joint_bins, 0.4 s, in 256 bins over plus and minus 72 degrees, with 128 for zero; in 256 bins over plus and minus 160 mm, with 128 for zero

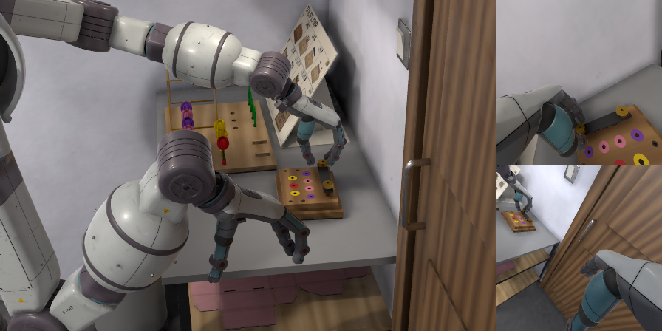R joints 16 1 38 141 21 -114 -24, 418 -406 257, 0 0 -100, 100 0 0, 119, tips 21 -13 152, 30 130 154, 6 130 155. L joints 72 32 -80 74 47 -46 38, 843 121 86, -1 -1 -100, -97 25 0, 25, tips 21 -35 153, 34 -81 155, 8 -80 154. Torso joints 553. Base. Camera -42 -1424 1068, 36 80 -49, 90 -42 -3

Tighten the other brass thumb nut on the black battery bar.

128 128 128 128 128 128 128 255 128 128 128 128 128 128 128 128 128 124 116 135 126 97 83 197 53 128 128 128 128 128 128 128 128 128 128 128 128 128
